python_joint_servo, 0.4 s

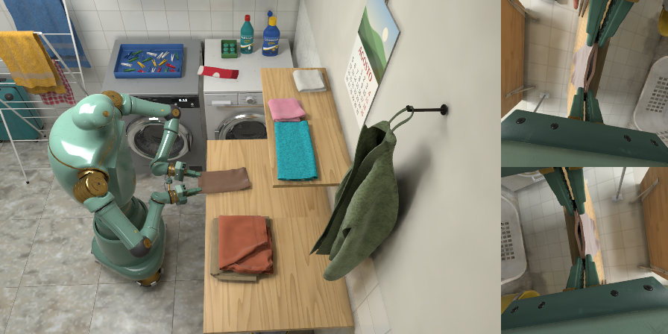R joints 47 35 -94 114 -26 -75 28, 471 -48 861, 92 35 -17, 16 6 98, 5. L joints 72 19 -125 112 12 -120 68, 466 46 862, 97 -16 -17, -17 3 -98, 5. Torso joints 307. Base. Camera 614 -1111 2450, 6 60 -80, 100 -6 3
right.servo_j([0.827, 0.615, -1.639, 1.991, -0.447, -1.308, 0.494])
right.gripper.move(0.005)
left.servo_j([1.263, 0.331, -2.180, 1.963, 0.202, -2.089, 1.182])
left.gripper.move(0.005)
torso.move(0.307)
base.move(0.000, 0.000, 0.000)

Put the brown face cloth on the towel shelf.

right.servo_j([0.822, 0.614, -1.642, 1.982, -0.458, -1.305, 0.502])
left.servo_j([1.257, 0.327, -2.187, 1.955, 0.199, -2.091, 1.191])
left.gripper.move(0.006)
